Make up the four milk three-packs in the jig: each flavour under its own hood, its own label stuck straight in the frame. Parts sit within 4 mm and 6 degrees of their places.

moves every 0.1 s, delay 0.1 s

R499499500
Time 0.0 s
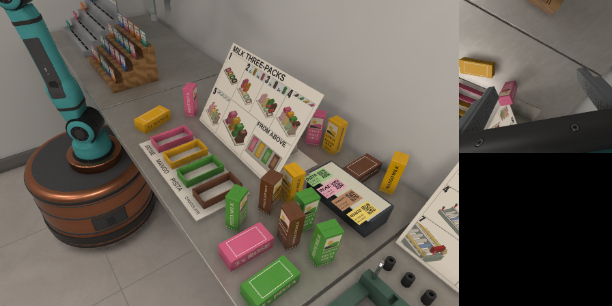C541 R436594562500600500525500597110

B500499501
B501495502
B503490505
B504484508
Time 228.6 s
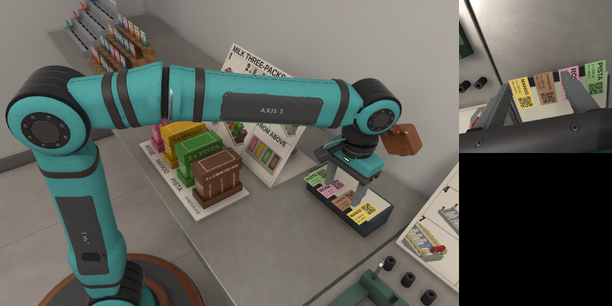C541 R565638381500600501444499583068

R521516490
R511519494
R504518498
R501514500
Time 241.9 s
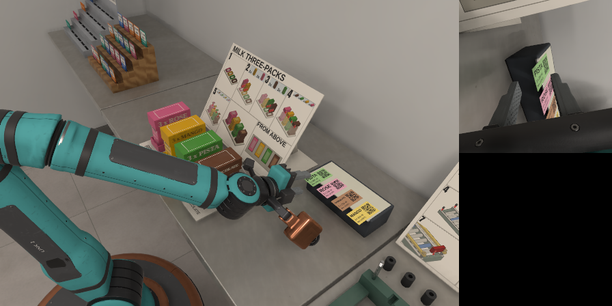C541 R548652406578535552529406519042

hold
hold
R499499499
hold
hold
R500499499
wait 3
R501499501500500500482
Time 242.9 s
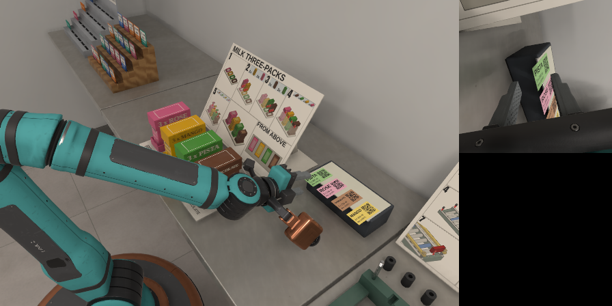C541 R548652406578535553529406519042

R504500503
R507500505
R508500505
R508500504
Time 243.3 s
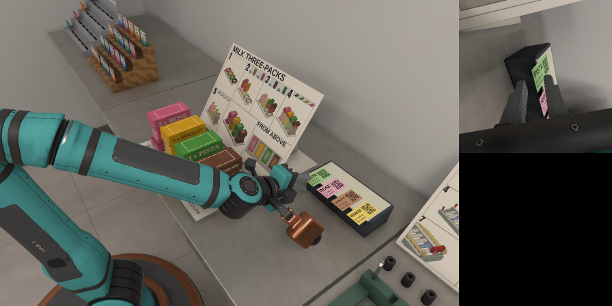C541 R549653407578535552529406519024

R507499504
R506500504
R506500504
R505500503
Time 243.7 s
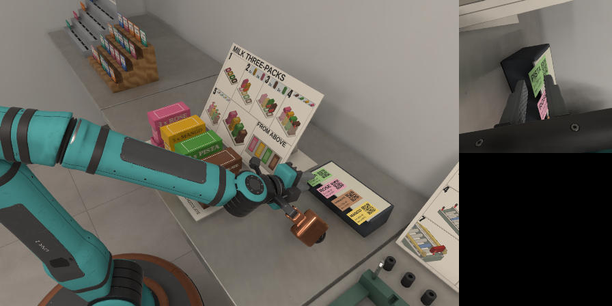C541 R552653408578535552529406519024

R504499502
R502499501
hold
hold
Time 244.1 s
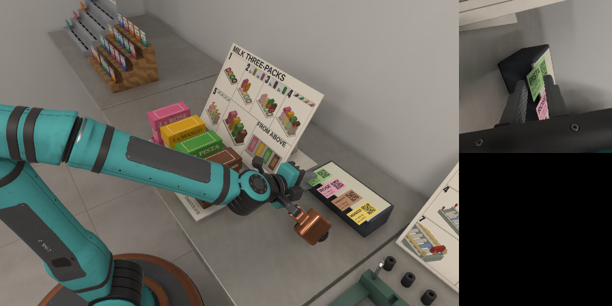C541 R554653409578535552529406519024

hold
R501499500
R502499500
R502499501
hold
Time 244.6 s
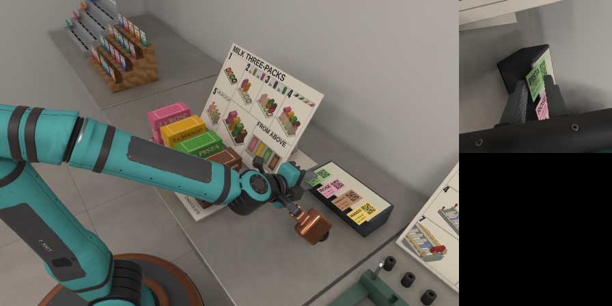C541 R554653409578535552529406519024

hold
hold
R499499499500500500494
hold
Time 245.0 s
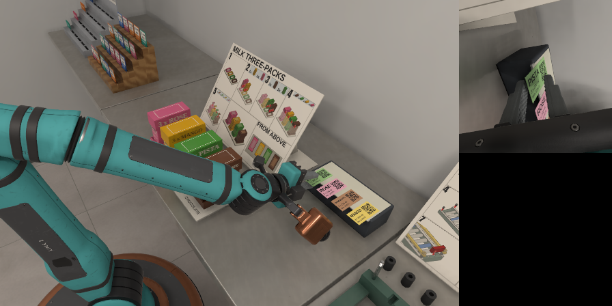C541 R555653410578535553529406519023

R499499499500500500494
hold
R499499500500500500496
hold
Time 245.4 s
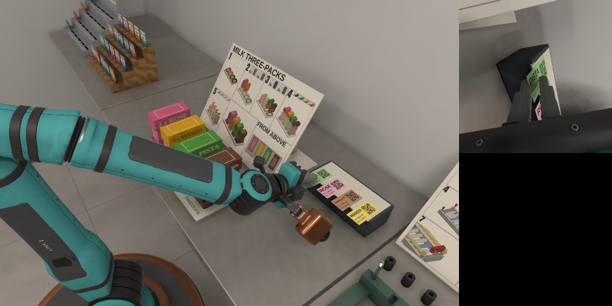C541 R555653409578535552529406519006

R499499500500500500497
hold
hold
R499500499500500500500
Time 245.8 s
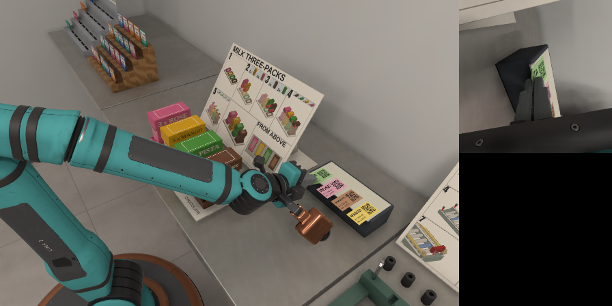C541 R555653410578534553529406519000

hold
hold
hold
R500500500499500501500
R501498500499500502500
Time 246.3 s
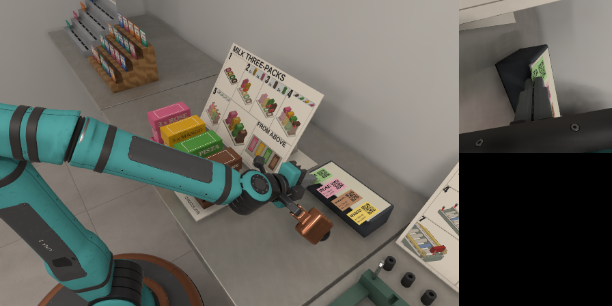C541 R555653410578534553528406519000

R501496500498500503500
R502494501498500504500
R502493501497500504500
R502493501497500504500
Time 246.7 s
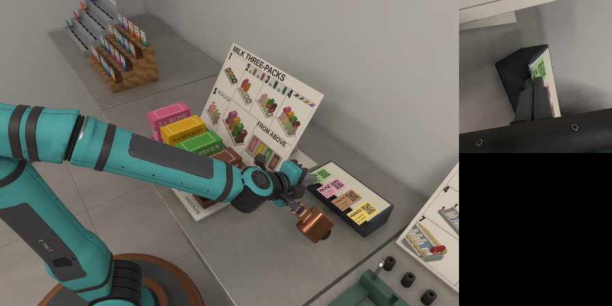C541 R555652410577537552531407521000

R501493501497500503500
R501493501498500503500
R501493501498500503500
R501493501498500504500
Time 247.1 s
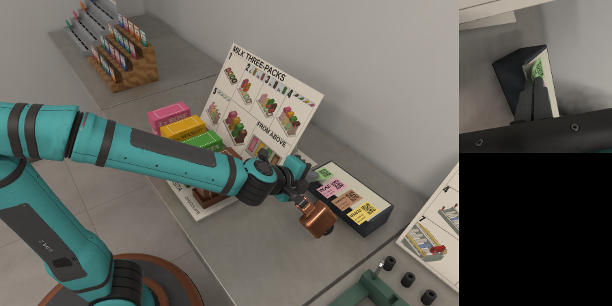C541 R556650410575542551535409524000

R501493502498500504500
R501492502498500504500
R501492501498500503500
R501493501497500503500
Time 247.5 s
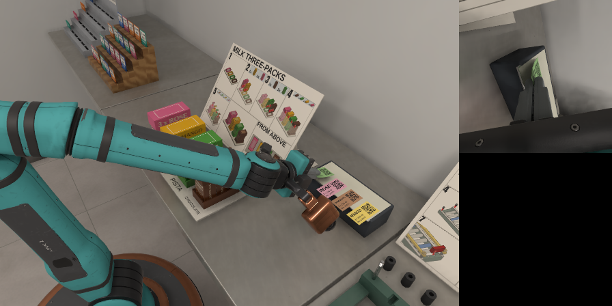C541 R557648411573547550539412526000

R501493501497500503500
R501493501497500503500
R501493501498500504500
R501493501498500504500
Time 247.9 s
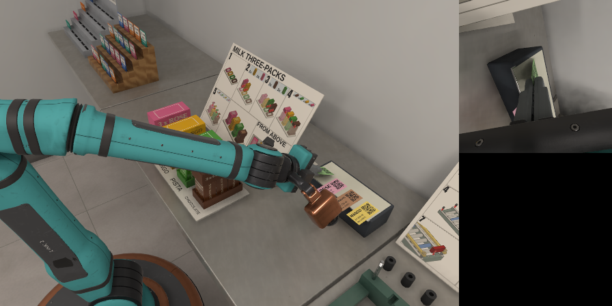C541 R557646411571551548542414529000

R501493501498500504500
R502493501497500503500
R501493501497500503500
R501493501497500503500
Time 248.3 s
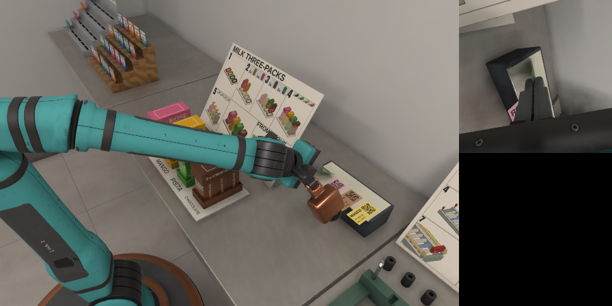C541 R558644412569555547546417531000

R501493500498500504500
R501493500498500503500
R501492500498500503500
R500491500
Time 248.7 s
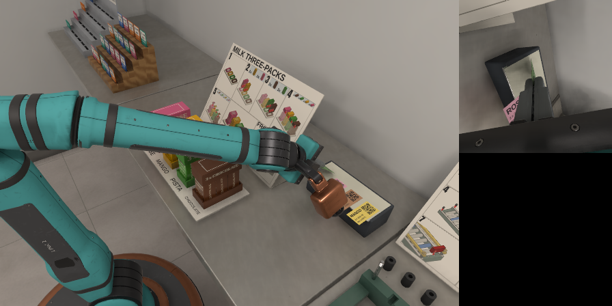C541 R559642412567560545549420533000

R499491500
R499491500500500501500
R499491500
R500491500
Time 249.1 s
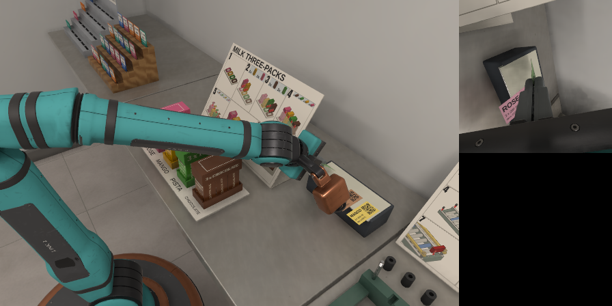C541 R559640412566561544551421535000

R500492500
R499492500
R499492500
R499492500
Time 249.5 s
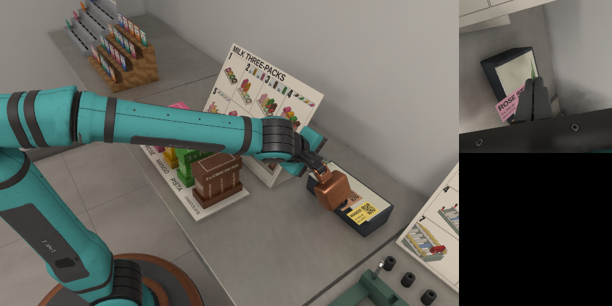C541 R559637412565562544551421534000

R499492500
R499493500
hold
hold
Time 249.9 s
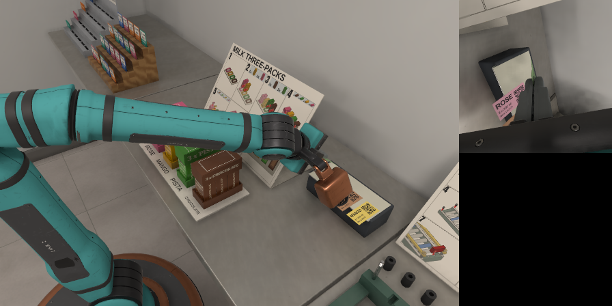C541 R559635412565562544551421534000

hold
R493494498
R486488496
R477479493
R472475491
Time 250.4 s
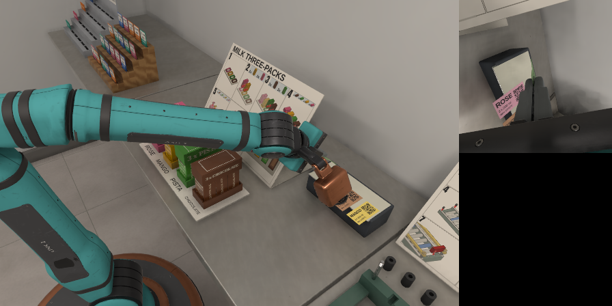C541 R557634412565562544551421534000

R466472491
R461472492
R456476496
R452481499500500499500
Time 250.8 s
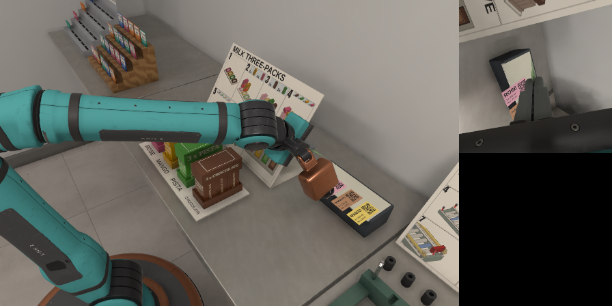C541 R547625409565561544551421534000

R451488503
R450492506501500499500
R451495507501500499500
R451495508
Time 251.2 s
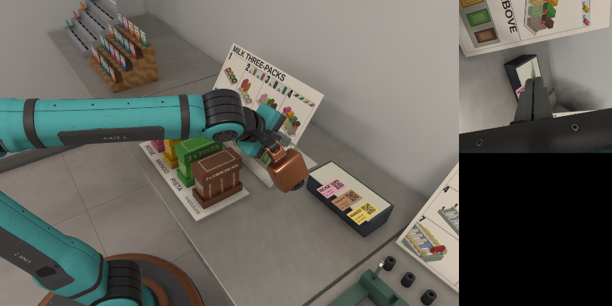C541 R531620409566561544550421534000

R450496509501499499500
R450496510501499499500
R450498510502500498500
R451499511502500498500
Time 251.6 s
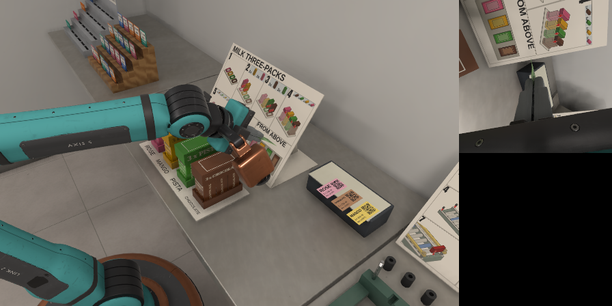C541 R515619412567559545549419533000

R453501512502500497500
R456503514502499497500
R460505515502499497500
R464506515502499497500
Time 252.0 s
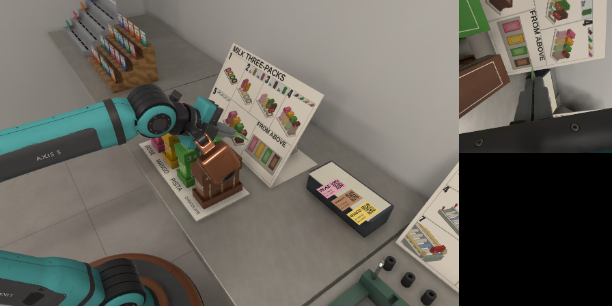C541 R498619416569556545546417531000

R467506515503499497500
R470506515503499497500
R472506515503499497500
R474506514502500497500
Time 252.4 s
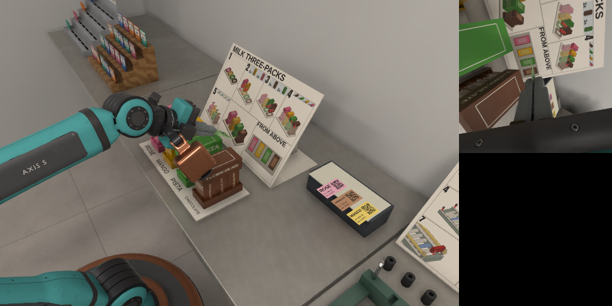C541 R487621421571552547543414529000

R475508515502500497500
R475509515503500497500
R478512515503499496500
R482514514503499496500
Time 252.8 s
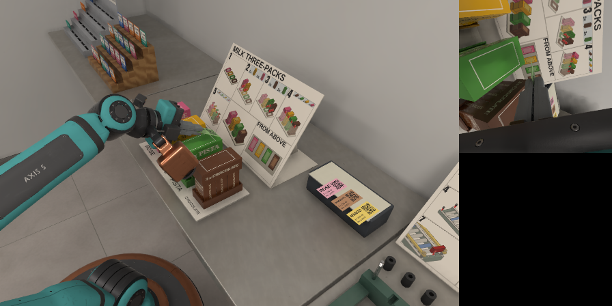C541 R478624425574547548539412526000

R487514512502499497500
R492513510
R495509507501499499500
hold
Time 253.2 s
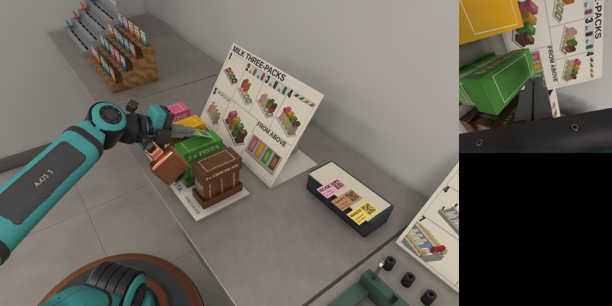C541 R473628429575543550536410524000

hold
hold
hold
R500500501
hold
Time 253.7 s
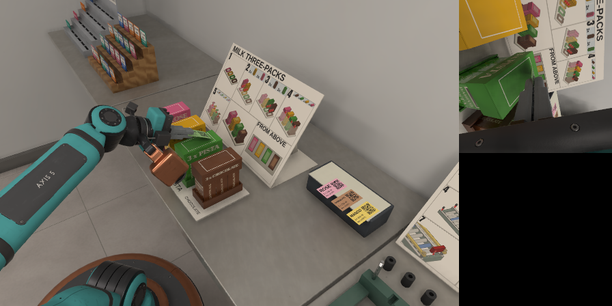C541 R473629430575542551535409524000

R501501501
R502502501
R503502501
R503502500
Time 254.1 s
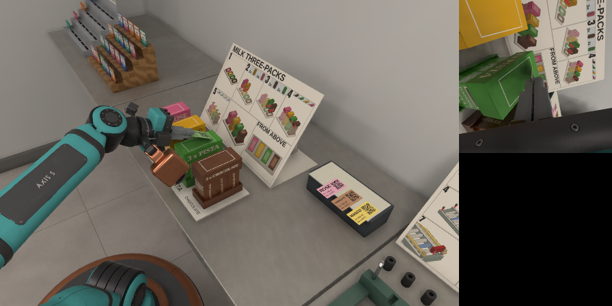C541 R473630430575542551535409524000

R503502500500499500500
R502503500
R501503501
R499503501
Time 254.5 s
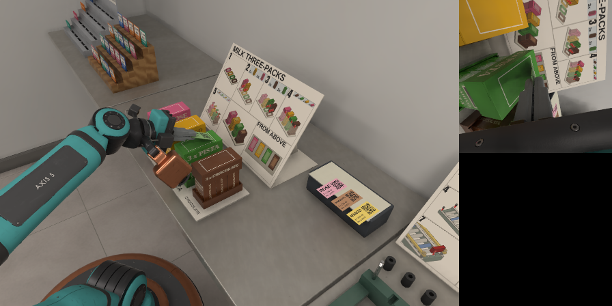C541 R474631429575542551535409524000

R499503500
R498503500
R498503500
R498503501
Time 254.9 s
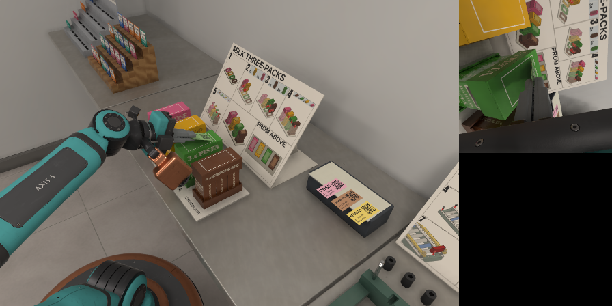C541 R474632429575542551535409524000

R498503500
R498503500
hold
hold
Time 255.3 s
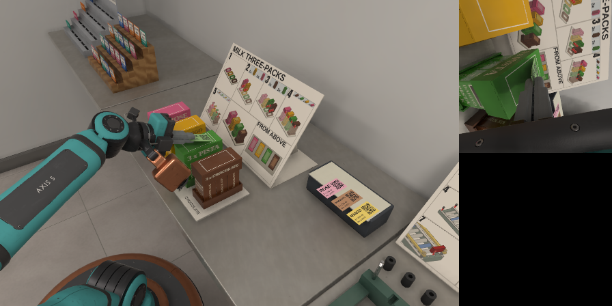C541 R473633429575542551535409524000

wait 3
R500500502
R500500503
hold
R500500502
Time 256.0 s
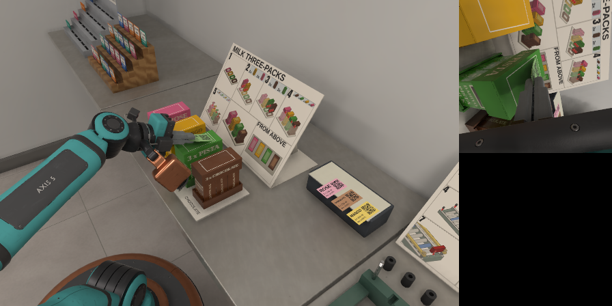C541 R473633429575542551535409524000

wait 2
R499501501
hold
R499503500
R499503500
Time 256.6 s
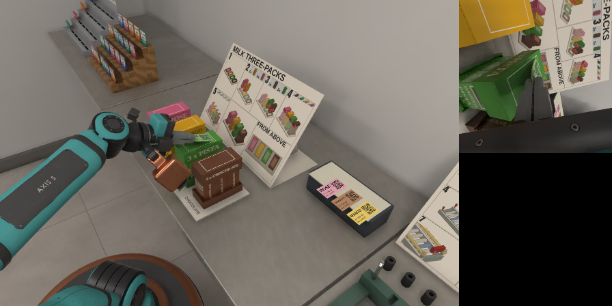C541 R473633429575542551535409524000

R499504500
R499503501
R499503501
R499503501
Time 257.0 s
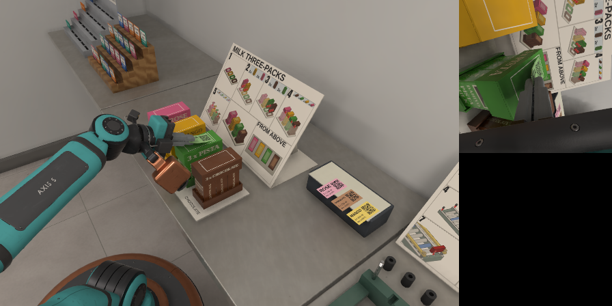C541 R473635429575542551535409524000

hold
hold
hold
R499500501499500500509
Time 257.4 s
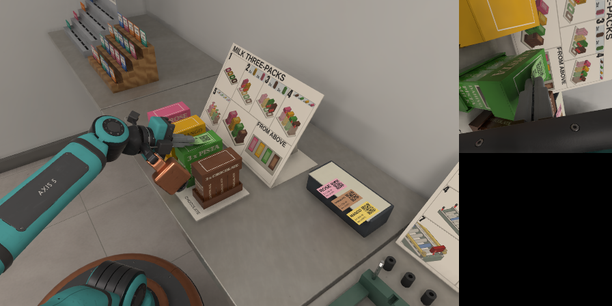C541 R473635429575542551535409524000

hold
hold
R500501501500500500500
hold
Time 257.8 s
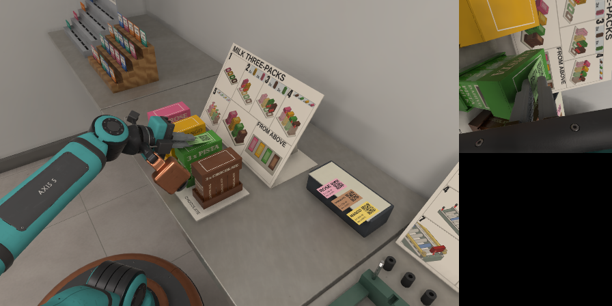C541 R473635429575542551535409524008

hold
hold
R499500500499500501500
R498498500498500502500
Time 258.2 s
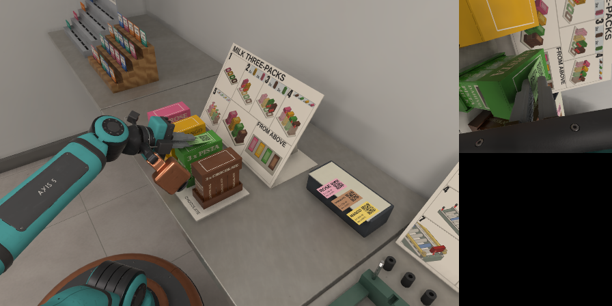C541 R473635429575542552535409524008

R498498499498500503500
R497498499497500504500
R497498499497500504500
R496499499497500505500
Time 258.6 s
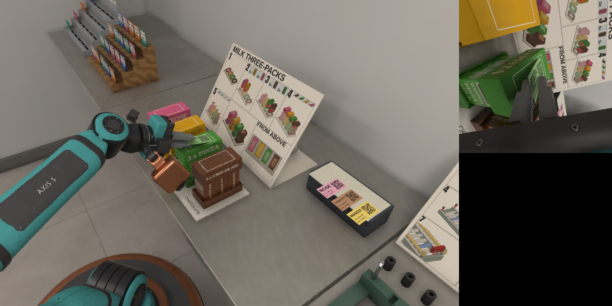C541 R472635428573546550538411526009

R497500499497500504500
R497500499497500504500
hold
hold
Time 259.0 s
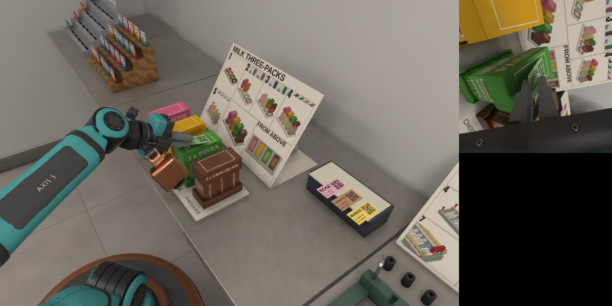C541 R471635428571551549542414529009

hold
hold
R499500501500500500497
hold
R499500501500500500497
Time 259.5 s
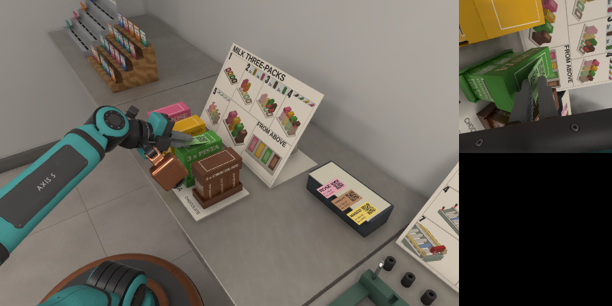C541 R471635428571551549542414529002

hold
hold
hold
R502499502
